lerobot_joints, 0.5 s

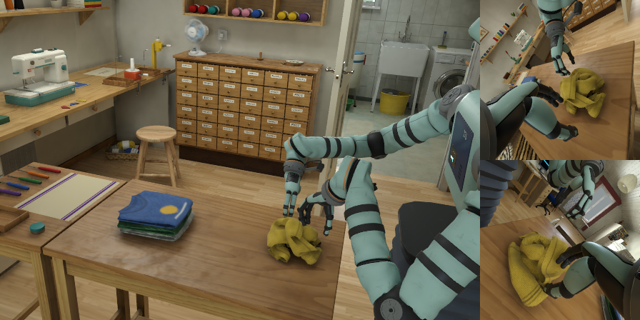R joints 41 36 -37 87 111 -80 -35, 464 -86 74, 0 18 -98, -2 98 18, 42, tips 13 13 104, 18 67 105, 3 67 105. L joints 29 25 -34 130 67 -119 65, 375 67 137, -4 3 -100, -83 56 5, 50, tips 12 -8 104, 18 -71 106, 3 -71 105. Torso joints 289. Base. Camera 326 972 689, 25 -88 -40, -95 -30 5
{"right_j1.pos": 40.7, "right_j2.pos": 35.5, "right_j3.pos": -36.5, "right_j4.pos": 86.8, "right_j5.pos": 110.9, "right_j6.pos": -80.3, "right_j7.pos": -35.2, "right_grip.pos": 52, "right_thumb_x.pos": 12.8, "right_thumb_y.pos": 12.5, "right_thumb_z.pos": 104.2, "right_index_x.pos": 17.9, "right_index_y.pos": 66.8, "right_index_z.pos": 105.3, "right_middle_x.pos": 3.3, "right_middle_y.pos": 67.0, "right_middle_z.pos": 104.9, "left_j1.pos": 28.6, "left_j2.pos": 25.0, "left_j3.pos": -33.7, "left_j4.pos": 130.3, "left_j5.pos": 67.3, "left_j6.pos": -119.3, "left_j7.pos": 65.2, "left_grip.pos": 63, "left_thumb_x.pos": 12.4, "left_thumb_y.pos": -7.9, "left_thumb_z.pos": 104.4, "left_index_x.pos": 17.7, "left_index_y.pos": -70.9, "left_index_z.pos": 105.8, "left_middle_x.pos": 3.0, "left_middle_y.pos": -71.1, "left_middle_z.pos": 104.9, "t1.pos": 289.4, "forward.pos": 0.0, "left.pos": 0.0, "turn_left.pos": 0.0}

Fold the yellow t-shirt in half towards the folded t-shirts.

{"right_j1.pos": 41.5, "right_j2.pos": 31.0, "right_j3.pos": -37.2, "right_j4.pos": 77.2, "right_j5.pos": 115.4, "right_j6.pos": -84.2, "right_j7.pos": -46.2, "right_grip.pos": 52, "right_thumb_x.pos": 13.0, "right_thumb_y.pos": 12.2, "right_thumb_z.pos": 104.2, "right_index_x.pos": 17.9, "right_index_y.pos": 66.5, "right_index_z.pos": 105.4, "right_middle_x.pos": 3.3, "right_middle_y.pos": 67.0, "right_middle_z.pos": 104.6, "left_j1.pos": 28.5, "left_j2.pos": 25.0, "left_j3.pos": -33.7, "left_j4.pos": 130.3, "left_j5.pos": 67.3, "left_j6.pos": -119.3, "left_j7.pos": 65.2, "left_grip.pos": 63, "left_thumb_x.pos": 12.6, "left_thumb_y.pos": -7.9, "left_thumb_z.pos": 104.4, "left_index_x.pos": 17.6, "left_index_y.pos": -70.8, "left_index_z.pos": 105.8, "left_middle_x.pos": 3.2, "left_middle_y.pos": -71.1, "left_middle_z.pos": 104.6, "t1.pos": 289.4, "forward.pos": 0.1, "left.pos": 0.0, "turn_left.pos": 0.0}
